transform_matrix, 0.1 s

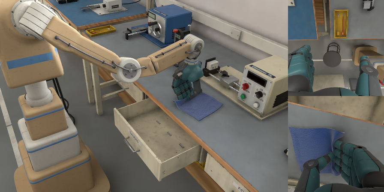R 636 -365 178, 0 0 -100, -19 98 0, 0, tips 0 -17 179, 43 5 183, 14 5 183, -14 5 183, -43 5 183. L 474 701 461, 3 0 -100, 0 -100 0, 156, tips 0 97 180, 43 -93 183, 14 -93 183, -14 -93 183, -43 -93 183. Camera -115 -1193 942, 42 70 -58, 86 -52 0
right matrix: -0.981 -0.195 0.005 0.636 -0.195 0.981 0.004 -0.365 -0.006 0.003 -1.000 0.178; gripper: 0.000; thumb: 0.000 -0.017 0.179; index: 0.043 0.005 0.183; middle: 0.014 0.005 0.183; ring: -0.014 0.005 0.183; little: -0.043 0.005 0.183
left matrix: 1.000 -0.003 0.030 0.474 -0.003 -1.000 0.001 0.701 0.030 -0.001 -1.000 0.461; gripper: 0.156; thumb: 0.000 0.097 0.180; index: 0.043 -0.093 0.183; middle: 0.014 -0.093 0.183; ring: -0.014 -0.093 0.183; little: -0.043 -0.093 0.183

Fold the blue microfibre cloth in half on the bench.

right matrix: -0.980 -0.195 0.035 0.638 -0.195 0.981 0.005 -0.377 -0.035 -0.002 -0.999 0.204; thumb: 0.000 0.007 0.168; index: 0.043 -0.004 0.179; middle: 0.014 -0.004 0.179; ring: -0.014 -0.004 0.179; little: -0.043 -0.004 0.179
left matrix: 1.000 -0.002 0.030 0.474 -0.002 -1.000 0.002 0.701 0.030 -0.002 -1.000 0.461
